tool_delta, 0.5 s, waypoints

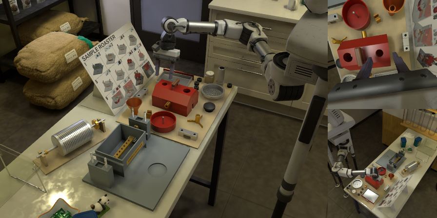R -1 803 1273, -11 96 -26, -91 1 41, 56. Base. Camera 947, 0 62 79, 100 0 0

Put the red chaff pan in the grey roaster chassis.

R309507497500506499500
